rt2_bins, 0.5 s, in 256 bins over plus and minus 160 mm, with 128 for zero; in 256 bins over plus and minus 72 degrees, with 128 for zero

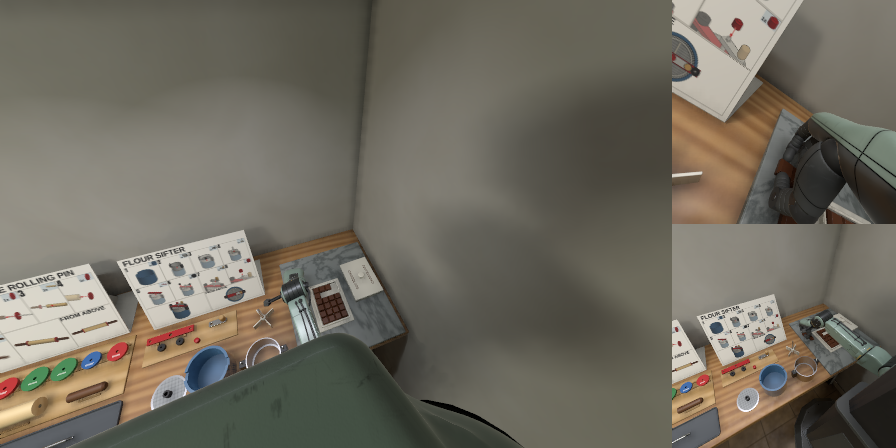R 64 547 15, 0 0 -100, 16 99 0, 9, tips 23 36 129, 24 74 131, 8 53 82, -13 49 74. Base. Head 67 47. Camera 61 73 916, 26 62 -74, 92 -38 0

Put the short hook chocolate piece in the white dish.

0 117 149 129 128 128 128 255 128 128 128 128 128 128 129 128 124 128 129 125 128 128 128 128 128
